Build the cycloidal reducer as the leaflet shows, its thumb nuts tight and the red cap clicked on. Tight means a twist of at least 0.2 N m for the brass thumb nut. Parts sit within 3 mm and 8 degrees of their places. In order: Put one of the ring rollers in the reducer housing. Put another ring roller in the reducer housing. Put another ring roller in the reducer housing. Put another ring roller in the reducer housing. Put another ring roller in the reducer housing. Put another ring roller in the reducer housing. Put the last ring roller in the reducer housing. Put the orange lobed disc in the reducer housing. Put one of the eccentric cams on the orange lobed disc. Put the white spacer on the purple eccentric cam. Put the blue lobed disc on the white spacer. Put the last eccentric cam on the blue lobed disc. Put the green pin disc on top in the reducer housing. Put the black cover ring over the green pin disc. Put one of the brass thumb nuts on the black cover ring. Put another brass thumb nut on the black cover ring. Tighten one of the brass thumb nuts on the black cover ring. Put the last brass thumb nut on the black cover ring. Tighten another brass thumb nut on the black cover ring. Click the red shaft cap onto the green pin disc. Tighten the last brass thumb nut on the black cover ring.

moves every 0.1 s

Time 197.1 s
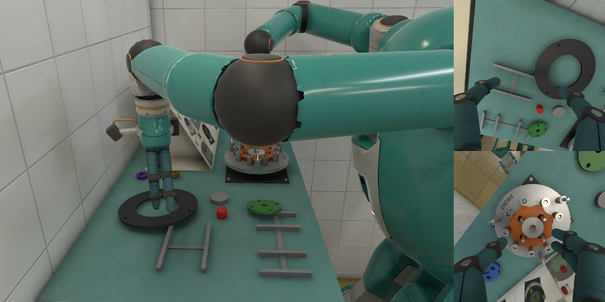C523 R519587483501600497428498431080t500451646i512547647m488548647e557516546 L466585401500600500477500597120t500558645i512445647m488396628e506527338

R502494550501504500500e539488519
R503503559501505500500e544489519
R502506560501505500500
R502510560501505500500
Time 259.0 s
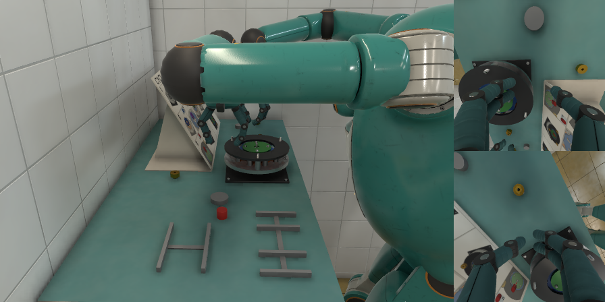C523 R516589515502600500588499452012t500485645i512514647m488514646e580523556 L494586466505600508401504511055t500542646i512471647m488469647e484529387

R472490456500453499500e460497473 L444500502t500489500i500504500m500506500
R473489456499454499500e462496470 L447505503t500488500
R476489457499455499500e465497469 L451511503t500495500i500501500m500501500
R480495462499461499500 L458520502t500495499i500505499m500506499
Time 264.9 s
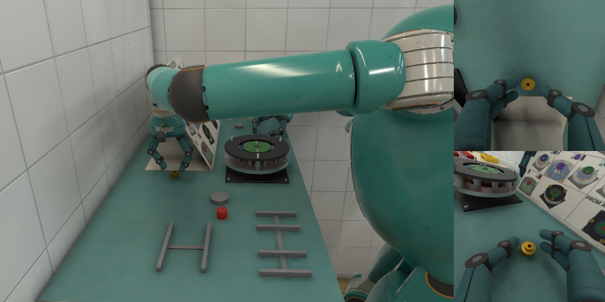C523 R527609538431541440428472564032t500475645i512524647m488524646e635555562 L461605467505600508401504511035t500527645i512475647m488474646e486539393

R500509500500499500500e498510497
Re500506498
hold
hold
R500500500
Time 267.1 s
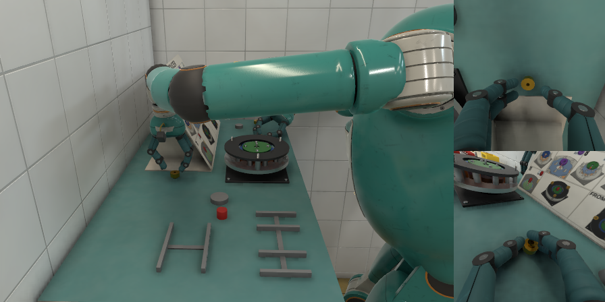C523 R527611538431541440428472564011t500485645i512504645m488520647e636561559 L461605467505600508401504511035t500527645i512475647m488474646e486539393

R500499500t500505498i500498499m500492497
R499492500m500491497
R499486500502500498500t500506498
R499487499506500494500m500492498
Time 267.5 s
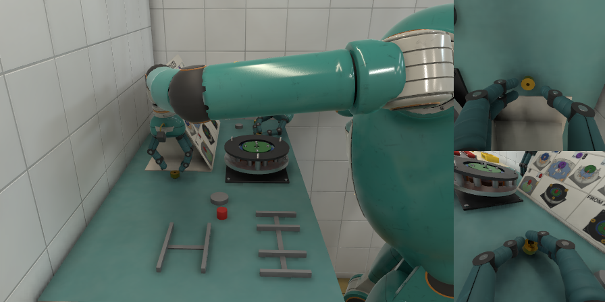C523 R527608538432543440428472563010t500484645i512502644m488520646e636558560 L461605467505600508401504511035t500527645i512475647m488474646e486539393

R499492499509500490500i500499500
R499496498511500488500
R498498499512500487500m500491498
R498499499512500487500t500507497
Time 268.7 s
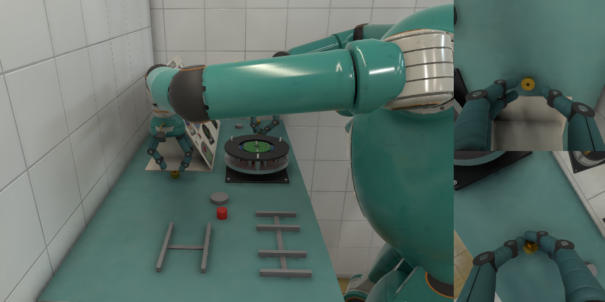C523 R526606537474594479415488552008t500485645i512500643m488520647e612534566 L461605467505600508401504511035t500527645i512475647m488474646e486538393

R498500498512500487500
R499501498512500486500
R498499498512500486500 L500500500
R498499498513500487500
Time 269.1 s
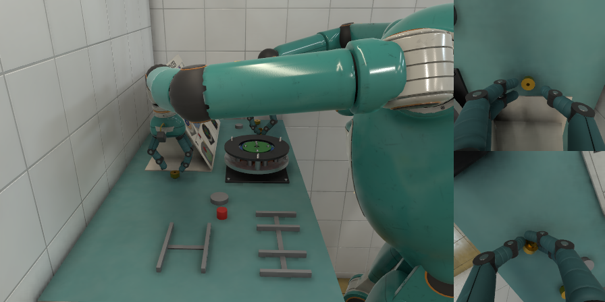C523 R526607537494600497414496550008t500485645i512500643m488520647e599534564 L461605467505600508401504511035t500527645i512475647m488474646e486538393

R498500498513500487500
R498501498512500486500
R498501498512500486500
R498501498512500488500
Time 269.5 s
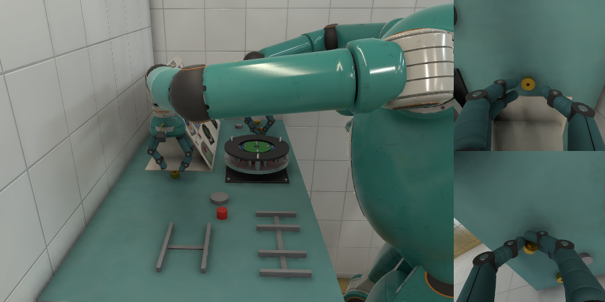C523 R525607537514598516414504550008t500485645i512500643m488520647e584534558 L461605467505600508401504511035t500527645i512475647m488474646e486538393

R498503498510500490500
R499506499506500493500
R500508500503500496500
R500505500
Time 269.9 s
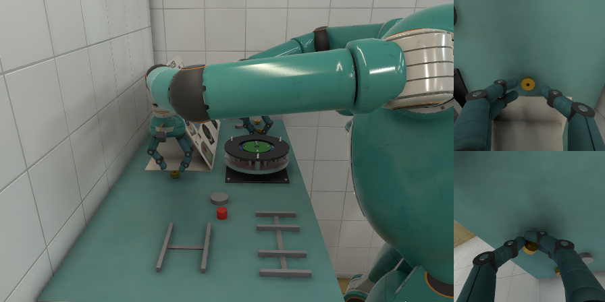C523 R525609537525593526414508551008t500485645i512500643m488520647e576536553 L461605467505600508401504511035t500527645i512475647m488474646e486538393

hold
hold
R500502500
R500504500
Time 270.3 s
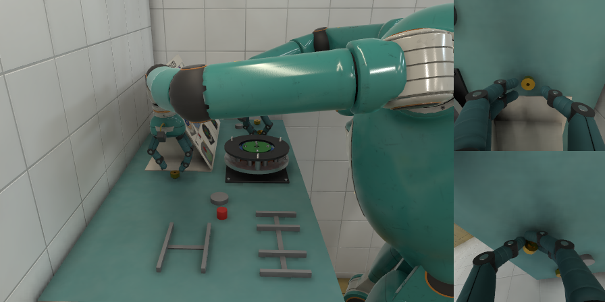C523 R525610537525593526414508551008t500485645i512500643m488520647e576536553 L461605467505600508401504511035t500527645i512475647m488474646e486538393

R500504500t500506498m500489496
R500503500
hold
hold
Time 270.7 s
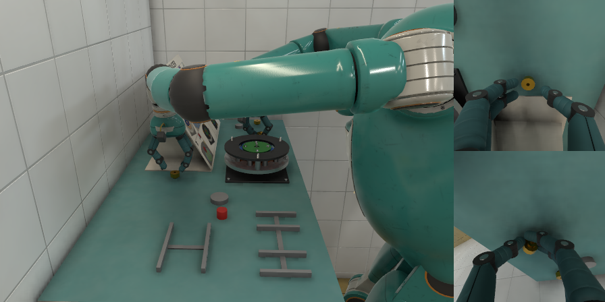C523 R525611537525593526414508551008t500485645i512500643m488519647e576537553 L461605467505600508401504511035t500527645i512475647m488474646e486538393

hold
Rt500503499m500495498
Rt500501500m500500501
Rt500498500i500502500m500501500
Rt500497500i500503500m500503500
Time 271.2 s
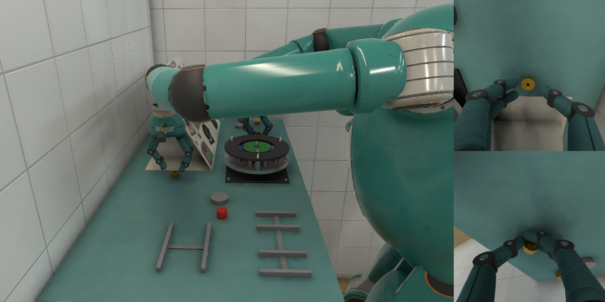C523 R525611537525593526414508551010t500484646i512500643m488521647e576537553 L461605467505600508401504511035t500527645i512475647m488474646e486538393

Rt500496499i500505500m500503499
Rt500492500i500514502m500508500
Rt500492500i500520503m500507500
Ri500522503m500503500
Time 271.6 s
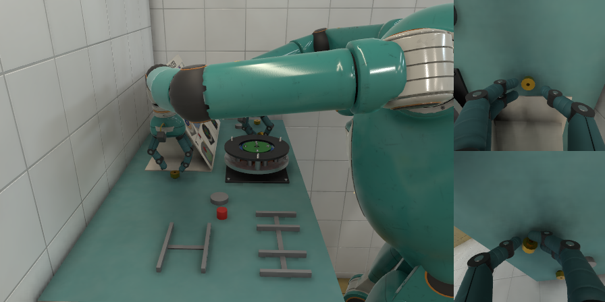C523 R525611537525593526414508551024t500477645i512509643m488527647e576537553 L461605467505600508401504511035t500527645i512475647m488474646e486538393

Ri500522503m500498500
Ri500520503
Ri500519503
Ri500517504
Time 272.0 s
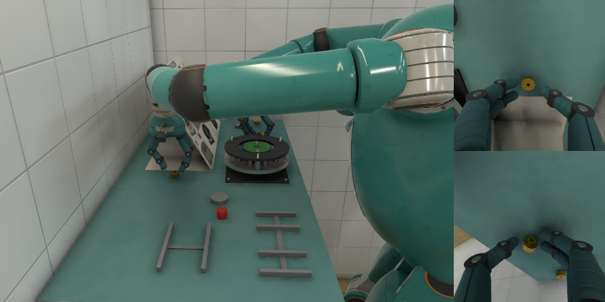C523 R525610536524593526414508551033t500474645i512522644m488525647e576537553 L462605467505600508401504511035t500527645i512475647m488474646e486538393

Ri500516504
R500503501
Ri500515504
hold
Ri500514504
hold
Ri500514504
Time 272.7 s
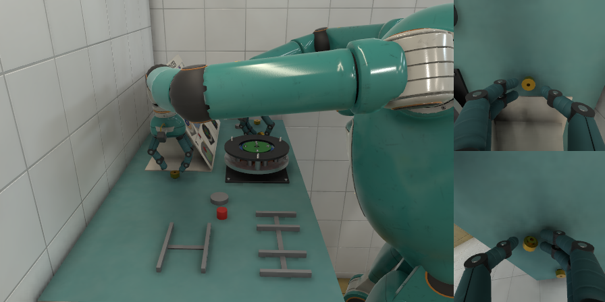C523 R525610536524593526414508551034t500474645i512525646m488525647e576537553 L462605467505600508401504511035t500527645i512475647m488474646e486538393

R500504502499501500500i500514504
R501503503498502503500
R501503504495504506500
R501502505493506508500e518497511
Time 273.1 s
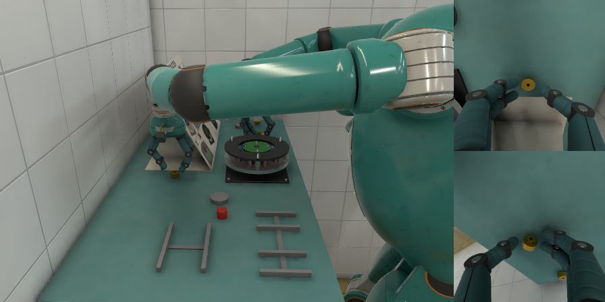C523 R525610537518596520416505554036t500474645i512529648m488525647e580536555 L462605467505600508401504511035t500527645i512475647m488474646e486538393

R502502504491506510500i500511502e523496513
R502501503489503512500i500507501
R502500502488501514500i500503501
R503500502487500515500i500496499
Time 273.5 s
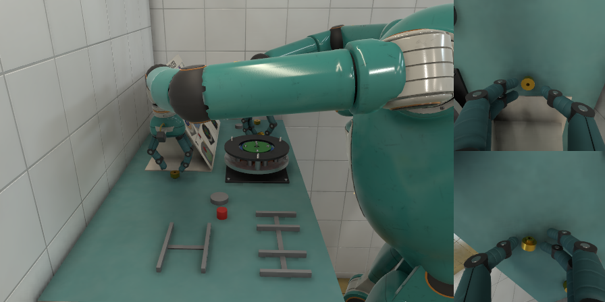C523 R525610538500600504418498557040t500474645i512537649m488525647e592535561 L461605467505600508401504511035t500527645i512475647m488474646e486539393

R503500502487500516500i500490498
R503499502487500517500i500490497
R503499502486500517500i500492498
R503500502486500517500
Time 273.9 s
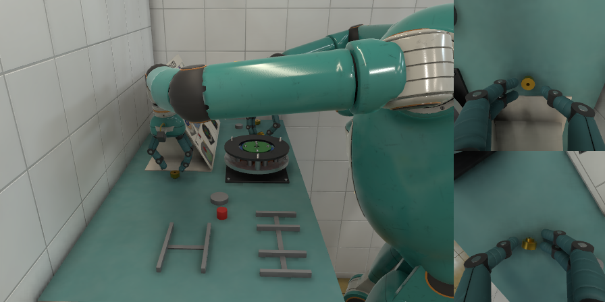C523 R526609538475595484419489558035t500474645i512526647m488525647e609535566 L461605467505600508401504511035t500527645i512475647m488474646e486538393

R503501502486500518500
R502501502485500518500
R502501502485500518500
R502502503487500517500
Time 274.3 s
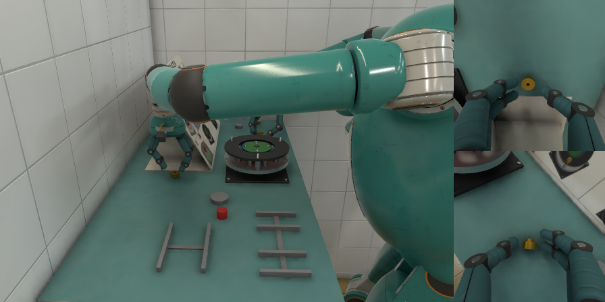C523 R527609538451580464424481562034t500474645i512525647m488525647e624537566 L461605467505600508401504511035t500527645i512475647m488474646e486538393

R502502503487500516500
R502502502487500516500
R502502501488500517500
R502503501488500516500
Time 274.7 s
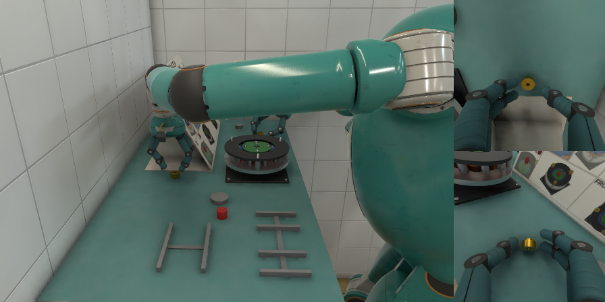C523 R527609539434558452429475566034t500474645i512525647m488525647e634546564 L461605467505600508401504511035t500527645i512475647m488474646e486538393

R502502501489500514500
R501502500490500513500
R501501500492500511500
R501502500494500508500
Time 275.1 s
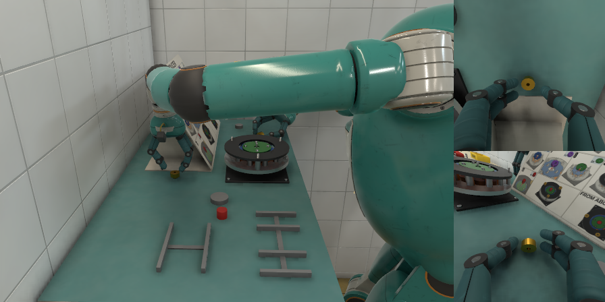C523 R527609539425538445434472570034t500474645i512525647m488525647e640561558 L461605467505600508401504511035t500527645i512475647m488474646e486539393

R500501500496500505500e503517492
R500501500
hold
hold
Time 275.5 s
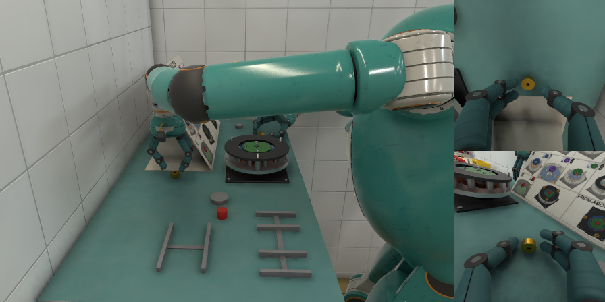C523 R527610539424534444435472571034t500474645i512525647m488525647e641565556 L461605467505600508401504511035t500527645i512475647m488474646e486539393

hold
hold
R500500500499498501500
R501501501498495502500e495512495
R501501502498495502500
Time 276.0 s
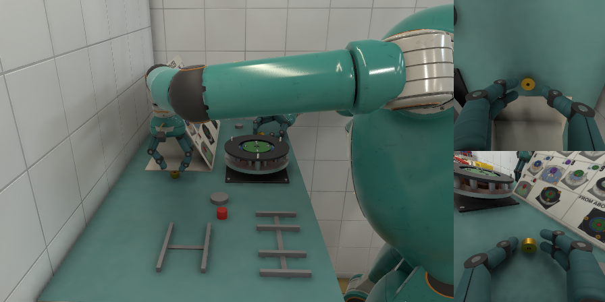C523 R528610539426532441433472569034t500474645i512525647m488525647e640568555 L461605467505600508401504511035t500527645i512475647m488474646e486539393

R501502502498496502500e495512495
R500500501499497502500
hold
R500499500
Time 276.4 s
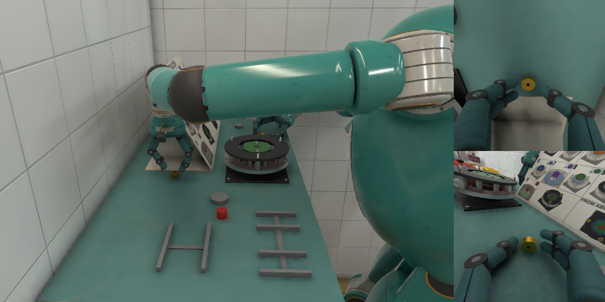C523 R528610540428529437431471566034t500474645i512525647m488525647e638571554 L461605467505600508401504511035t500527645i512475647m488474646e485539392

hold
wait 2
Rt500503501m500497501
hold
Rt500504501
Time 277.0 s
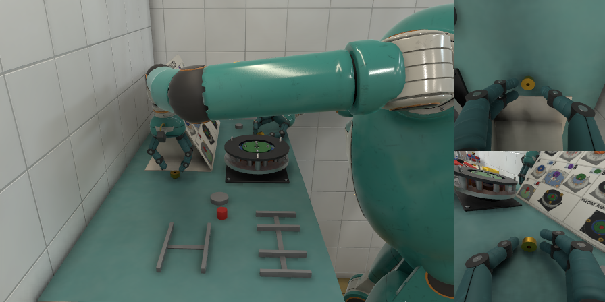C523 R528610540428530437431471566032t500475646i512525647m488523647e638571554 L461605467505600508401504511035t500527645i512475647m488474646e485539392

Rt500505500m500496500
Rt500506500m500496500
Rt500506500m500496500
Rt500506499m500495499
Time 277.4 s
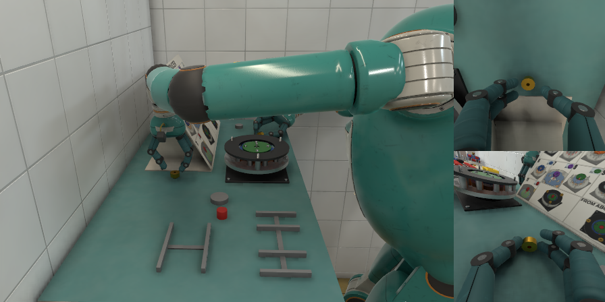C523 R528610540428530437431471566024t500481646i512525647m488519648e638571554 L461605467505600508401504511035t500527645i512475647m488474646e485539392

Rt500506499m500495499
Rt500508498m500495499
Rt500508497
Rt500509497
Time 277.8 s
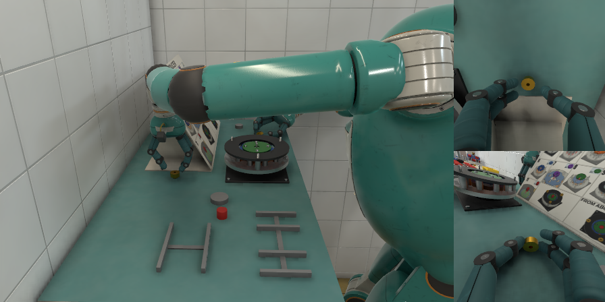C523 R528610540428530437431471566021t500485646i512525647m488520648e638571554 L461605467505600508401504511035t500527645i512475647m488474646e485539392

Rt500509496
R500499500
R500493500501500499500t500507497
R500487499503500497500
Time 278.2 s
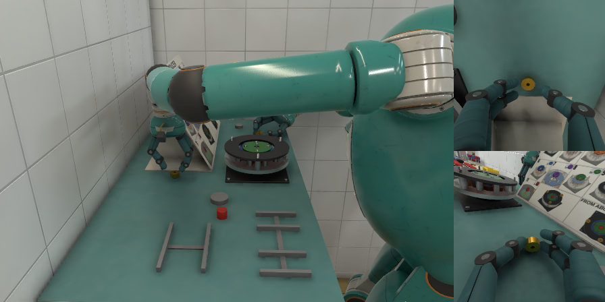C523 R528609540428530438431471566019t500487645i512525647m488522649e639570555 L461605467505600508401504511035t500527645i512475647m488474646e485539392

R499489499506500493500
R498495499509500489500
R498498499512500487500
R498498498512500487500
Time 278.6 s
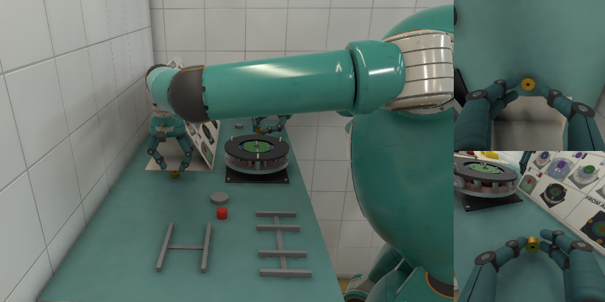C523 R527606539434549443427473562019t500487645i512525647m488522649e637558560 L461605467505600508401504511035t500527645i512475647m488474646e485539392

R498498498512500487500
R499499498512500487500
R499498499512500487500
R498498499511500487500
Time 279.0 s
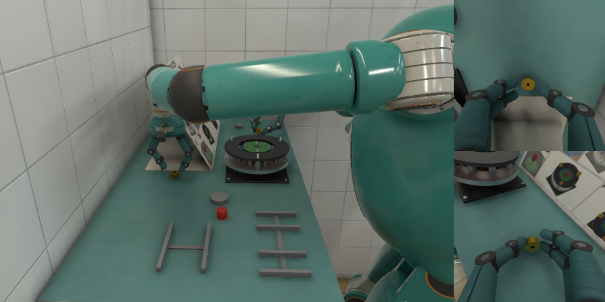C523 R527606539445570454422477558019t500487645i512525647m488522649e631545565 L461605467505600508401504511035t500527645i512475647m488474646e485539393

R498499498511500487500
R498499498512500487500
R498499498512500487500
R498500498512500487500
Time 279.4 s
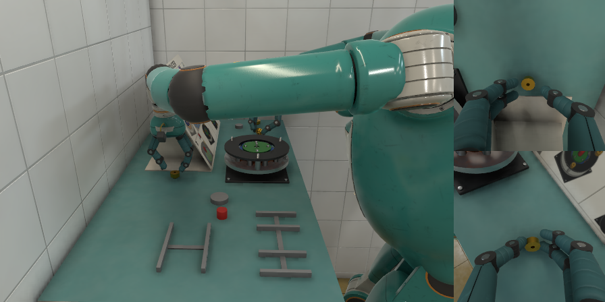C523 R527606538461586468418483554019t500488645i512525647m488522649e622540566 L461605467505600508401504511035t500527645i512475647m488474646e485539393

R498500498512500487500e474494500
R498499498512500487500
R498499498512500487500
R498501498512500487500
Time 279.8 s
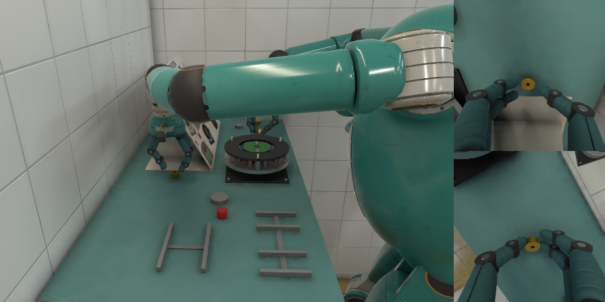C523 R526607538479596484415490552019t500488645i512525647m488522649e610538566 L461605467505600508401504511035t500527645i512475647m488474646e486539393

R497500498512500487500
R497500497511500487500
R497500497511500487500
R498500497512500487500
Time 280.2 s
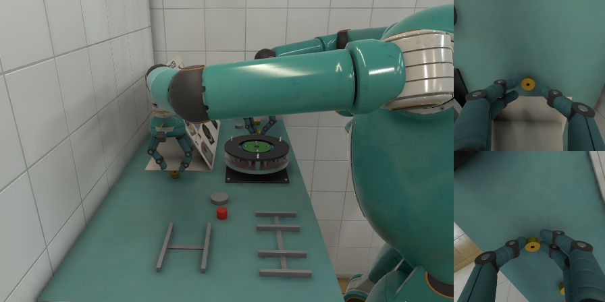C523 R526607537498600502414498551019t500488645i512525647m488522649e596539563 L461605467505600508401504511035t500527645i512475647m488474646e486539393

R498501498511500488500
R498502499509500490500
R499506499506500494500
R499508499504500497500
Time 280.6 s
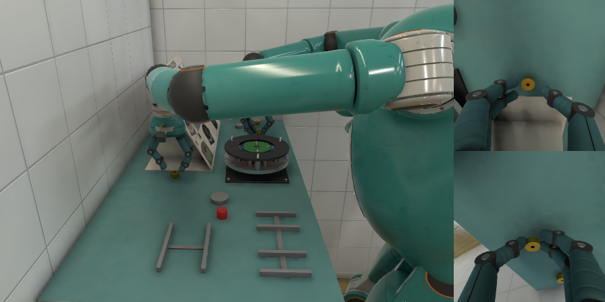C523 R525608537513598515414503551019t500488645i512525647m488522649e586540558 L461605467505600508401504511035t500527645i512475647m488474646e486539393

R500506500
hold
hold
hold
R500501500
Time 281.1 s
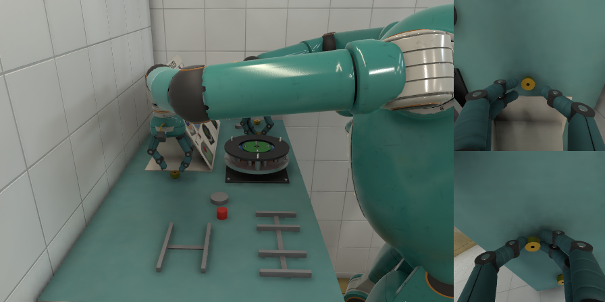C523 R525610537514598517414503551019t500488645i512525647m488522649e585541558 L461605467505600508401504511035t500527645i512475647m488474646e486539393

R500502500
R500503500
hold
R500502500t500498501i500499500
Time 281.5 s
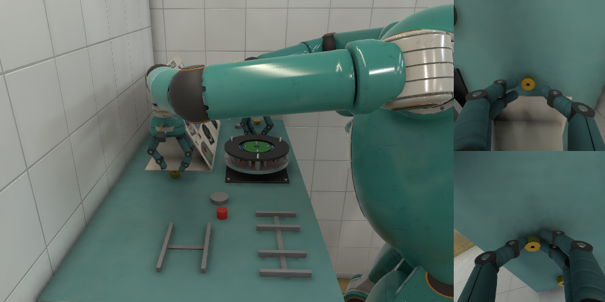C523 R525610537513598517414503551019t500488645i512525646m488522649e585541558 L461605467505600508401504511035t500527645i512475647m488474646e486539393

Rt500496502m500493498
Rt500496502
Rm500496499
Rt500502500m500498500
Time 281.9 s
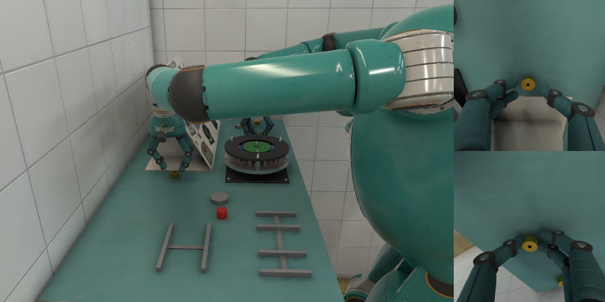C523 R525610537513598517414503551023t500482647i512524646m488519648e585541558 L461605467505600508401504511035t500527645i512475647m488474646e486539393

Rt500506498i500499501
hold
Rt500501499i500499500m500499499
Rt500497501i500501500m500499499
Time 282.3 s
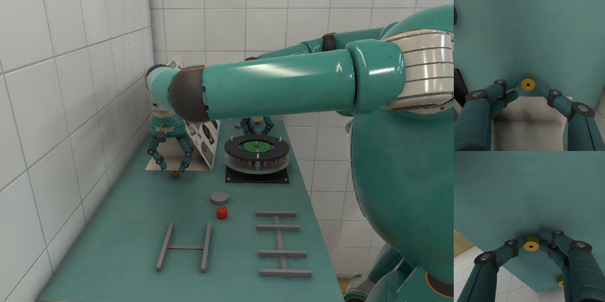C523 R525610537513598517414503551021t500484646i512524646m488521649e585541558 L461605467505600508401504511035t500527645i512475647m488474646e486539393

Rt500495501i500503500m500501499
Rt500494501i500504500m500502500
Rt500494500i500506500m500504500
Rt500490499i500511500m500507499
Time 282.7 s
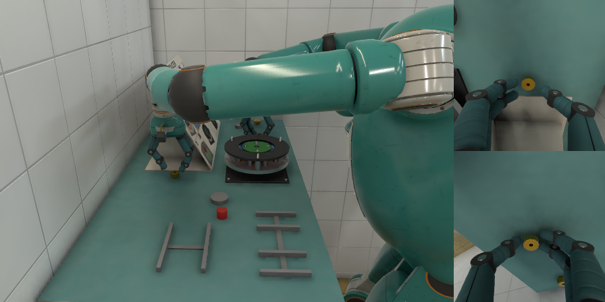C523 R525611537513598517414503551030t500477647i512526645m488523648e585541558 L462605467505600508401504511035t500527645i512475647m488474646e486539393

Rt500493499i500513501m500505499
Rt500496499i500513501m500503499
Ri500511501m500500499
Rt500501499i500510501
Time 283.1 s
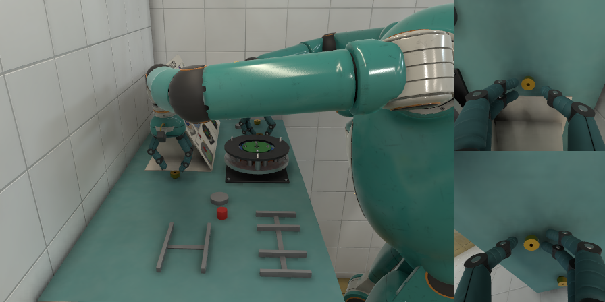C523 R525610537513598517414503551041t500472646i512535646m488526647e585541558 L461605467505600508401504511035t500527645i512475647m488474646e486539393

hold
R500501501499500500500
R501500502497500503500i500506502
R501500504495500506500i500504502
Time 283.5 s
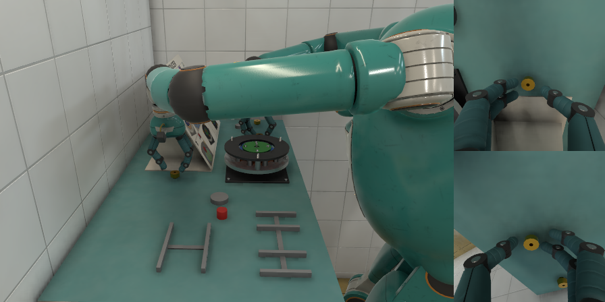C523 R525610537510599514414502551043t500473645i512541647m488526646e586541558 L461605467505600508401504511035t500527645i512475647m488474646e486539393

R502500504493499508500i500501501
R502499504493499509500i500498500
R502499503494500507500i500493499
R502500503495500506500i500490499e515496505
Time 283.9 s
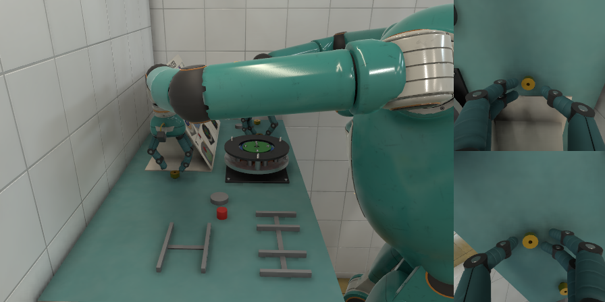C523 R526610539499600504414497550042t500473645i512538647m488526646e595541562 L461605467505600508401504511035t500527645i512475647m488474646e486539392

Ri500489499
R500500501499500501500i500490500
hold
R500500500
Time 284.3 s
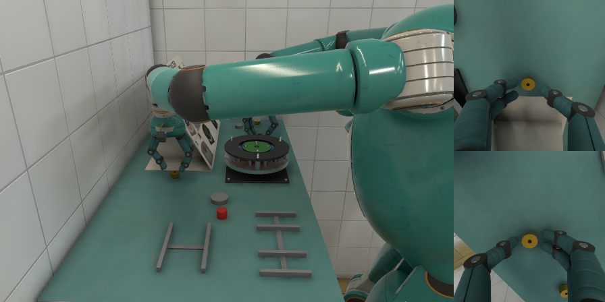C523 R526610539496600503414496550036t500473645i512527647m488526646e598540563 L461605467505600508401504511035t500527645i512475647m488474646e486539393

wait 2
R501501499t500508500i500492500m500492500
Rt500502500i500498500m500499500
R500501499t500509497i500493498m500494498
Rt500505500i500495500m500495500
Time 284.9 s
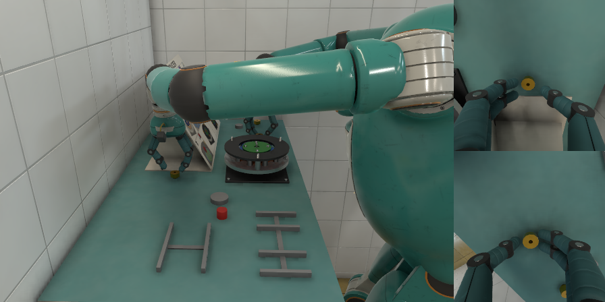C523 R526610539496600503414496550028t500477645i512522646m488522646e598540563 L461605467505600508401504511035t500527645i512475647m488474646e486539393

Rt500504500m500496500
Rt500502501i500497501
Rt500498500i500496500m500496500
Rt500506498i500495498m500495499
